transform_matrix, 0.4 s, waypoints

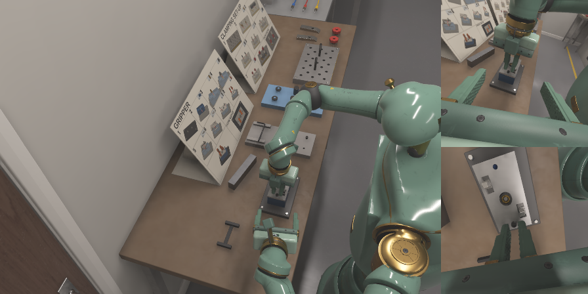R 401 -25 91, 0 1 -100, -100 6 0, 14. L 366 128 194, 17 -92 -34, -98 -18 -1, 90. Base. Camera 244 732 1219, 27 -59 -76, -94 -33 -7
right matrix: -0.057 -0.998 0.000 0.401 -0.998 0.057 0.007 -0.025 -0.007 0.000 -1.000 0.091; gripper: 0.014
left matrix: 0.055 -0.984 0.170 0.366 -0.337 -0.179 -0.924 0.128 0.940 -0.006 -0.341 0.194; gripper: 0.090
base: 0.000 0.000 0.000

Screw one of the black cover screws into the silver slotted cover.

right matrix: 0.777 -0.629 0.001 0.401 -0.629 -0.777 0.006 -0.025 -0.003 -0.005 -1.000 0.093
left matrix: 0.055 -0.984 0.170 0.366 -0.337 -0.179 -0.924 0.128 0.940 -0.006 -0.342 0.194
